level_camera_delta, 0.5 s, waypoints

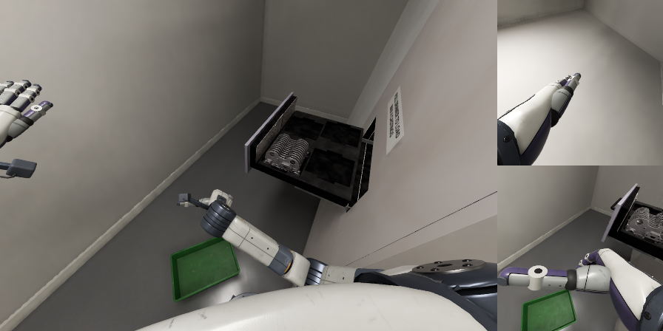R -149 576 302, -45 89 8, 27 5 96, 74, tips 112 -13 60, 21 77 125, 4 76 126, -13 77 122, -34 117 93. L -522 249 339, -34 68 65, -3 68 -73, 31, tips 56 -104 74, 27 -145 95, 4 -154 102, -18 -145 97, -40 -124 84. Head -12 48. Camera 1564, 0 74 67, 100 0 0

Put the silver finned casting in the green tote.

R500500500500500500501t500500500i500500500r500500500l500500500 L588376565551527553500t500500500i500500500m500500500r500501501l500500500
